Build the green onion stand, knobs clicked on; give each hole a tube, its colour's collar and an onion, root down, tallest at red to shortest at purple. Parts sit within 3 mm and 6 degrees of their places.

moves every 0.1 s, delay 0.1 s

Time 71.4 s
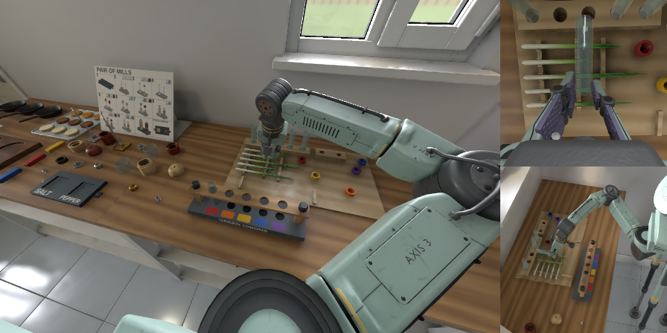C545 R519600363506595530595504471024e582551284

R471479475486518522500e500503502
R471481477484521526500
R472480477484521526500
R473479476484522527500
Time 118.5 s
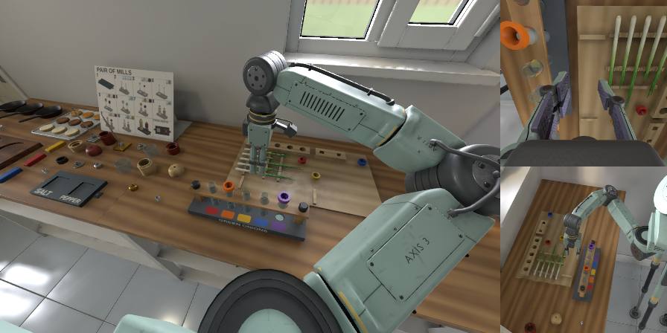C545 R514592342499600499524501597044e582554287

R542513533e504495490
R542512534e502498495
R540512533e501507502
R541514534e501511505
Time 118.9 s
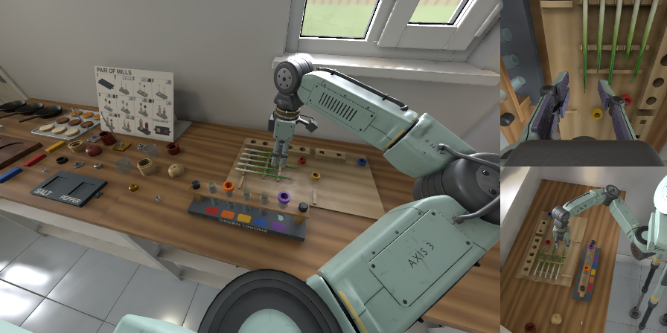C545 R531597357499600499524501597044e583555285

R541514533e499511508
R540515533e498511509
R538519531e497512511
R531521526e497512511
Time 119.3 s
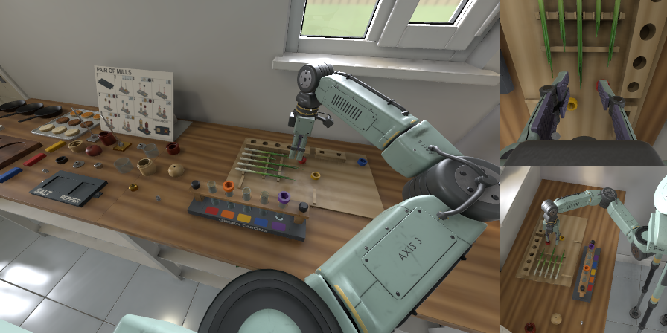C545 R548603370499600499524501597044e582560289

R518515515e499508505
R506506505
R500501501
hold
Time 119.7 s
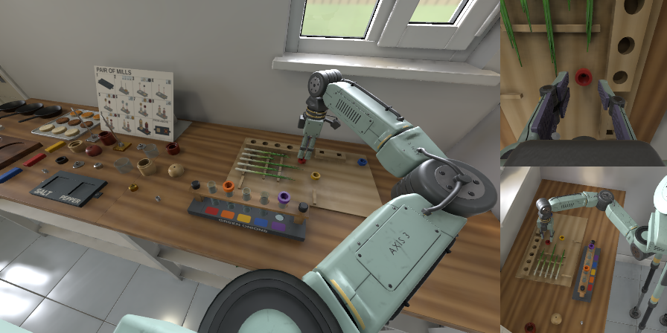C545 R555608376500600500524500597044e582562291

R500502501
R500513500
R500524500
R501526500
